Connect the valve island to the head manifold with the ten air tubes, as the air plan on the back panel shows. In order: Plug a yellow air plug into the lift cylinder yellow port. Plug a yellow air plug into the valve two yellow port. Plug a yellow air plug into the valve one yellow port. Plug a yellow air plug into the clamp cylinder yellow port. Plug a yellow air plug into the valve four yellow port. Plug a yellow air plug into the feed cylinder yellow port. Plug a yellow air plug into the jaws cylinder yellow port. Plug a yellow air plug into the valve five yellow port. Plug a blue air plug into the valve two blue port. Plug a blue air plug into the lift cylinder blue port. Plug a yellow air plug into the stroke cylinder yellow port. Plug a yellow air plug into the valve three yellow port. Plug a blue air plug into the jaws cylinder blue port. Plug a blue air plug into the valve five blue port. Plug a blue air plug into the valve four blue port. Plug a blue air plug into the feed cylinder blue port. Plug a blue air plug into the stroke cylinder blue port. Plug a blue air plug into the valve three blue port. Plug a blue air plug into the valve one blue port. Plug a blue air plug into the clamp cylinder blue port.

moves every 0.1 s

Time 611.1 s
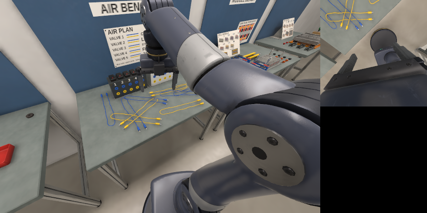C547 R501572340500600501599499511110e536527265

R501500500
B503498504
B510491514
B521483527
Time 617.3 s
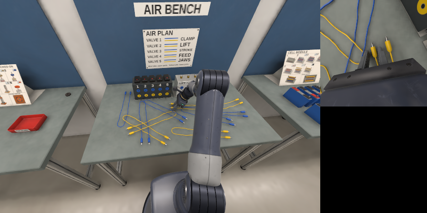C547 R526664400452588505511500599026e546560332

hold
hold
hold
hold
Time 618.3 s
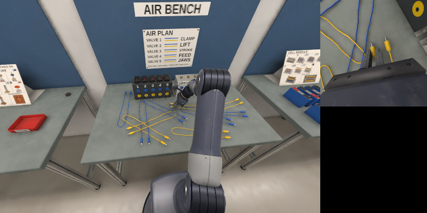C547 R527661400453588506513500599012e546559331

R511472506500524500500
R517476510501531501500
R521484513501534501500
R523490515500536501500
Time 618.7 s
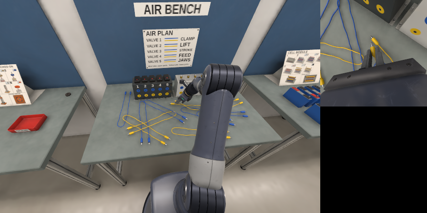C547 R534651406460587529559500581012e547551323

R523494515500536500500
R521497516500535500500
R519499518501535500500
R516502520501531500500
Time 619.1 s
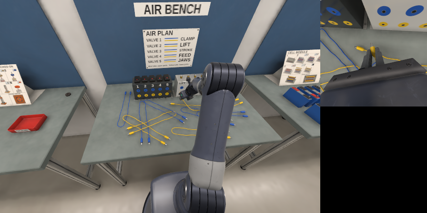C547 R543650413480587546591500541012e546549321

R512504519501526500500
R507505516500519500500
R503505513500514500500
R502505509500509500500
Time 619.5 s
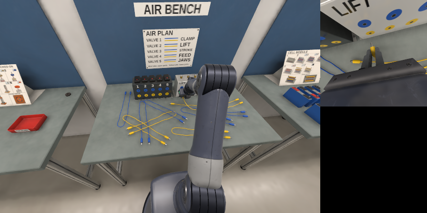C547 R546653420492586550599500515012e544551324

R501503505501506500500
R500502502
R500500501500501500500
hold
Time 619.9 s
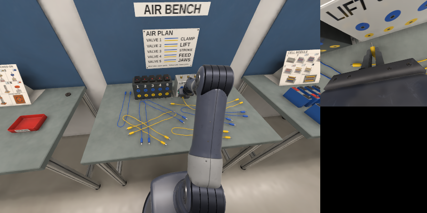C547 R546654422494586550599500512012e543553326

hold
R500499499
hold
R500499500
R500499503
R500499506
R500499507501501499500
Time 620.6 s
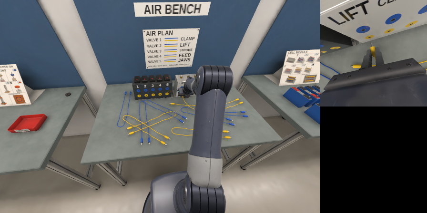C547 R546653423494586550599500512012e543554327

R500499507
R499499504
R500500502
hold
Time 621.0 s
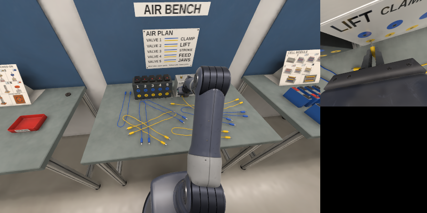C547 R546653426495586551599499511012e543555328

hold
hold
R500498500
R500498502
R500498502
